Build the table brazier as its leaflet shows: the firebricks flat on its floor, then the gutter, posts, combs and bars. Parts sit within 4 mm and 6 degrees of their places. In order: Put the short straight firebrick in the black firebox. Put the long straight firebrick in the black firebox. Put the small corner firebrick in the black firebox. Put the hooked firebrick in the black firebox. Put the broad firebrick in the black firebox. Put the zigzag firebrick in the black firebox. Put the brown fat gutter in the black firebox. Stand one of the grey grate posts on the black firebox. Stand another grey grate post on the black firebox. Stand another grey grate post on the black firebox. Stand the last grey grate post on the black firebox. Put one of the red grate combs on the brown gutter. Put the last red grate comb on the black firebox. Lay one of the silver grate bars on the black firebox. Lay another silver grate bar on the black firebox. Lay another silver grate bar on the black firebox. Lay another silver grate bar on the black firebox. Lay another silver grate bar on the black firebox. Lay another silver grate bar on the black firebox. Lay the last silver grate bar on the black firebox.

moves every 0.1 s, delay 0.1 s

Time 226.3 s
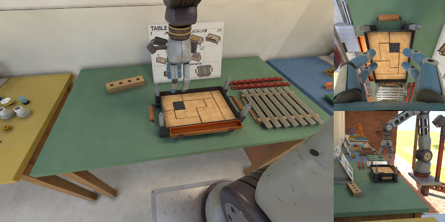C549 R508572350500600500486500599059t518462646i518538646m482538646r482462646e539465272

B501439501
B500437501
B500437501
B501441501
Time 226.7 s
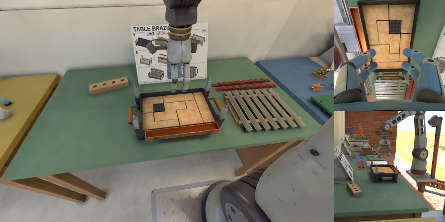C549 R508572350500600500486500599059t518462646i518538646m482538646r482462646e538465272

B500449501
B500460501
B500472501
B500485500
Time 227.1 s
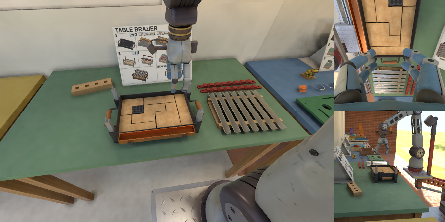C549 R508571350500600500486500599059t518462646i518538646m482538646r482462646e538465272

hold
hold
hold
hold
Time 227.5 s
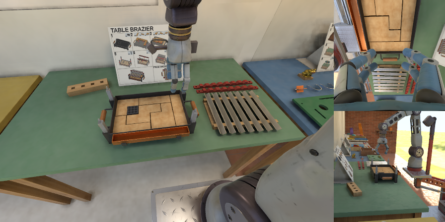C549 R508572350500600500486500599060t518462646i518538646m482538646r482462646e538465272

hold
R504500503t500499500
R508500508t500498500i500502500m500502500r500498500
R516500515
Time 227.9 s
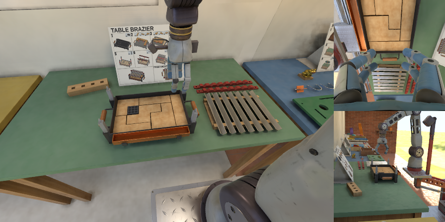C549 R509572351500600500486500599060t518462646i518538646m482538646r482462646e538465272

R523501522
R531503529t500497500i500503500m500503500r500497500
R535504534t500498500i500502500m500502500r500498500
R538503536t500496500i500504500m500504500r500496500
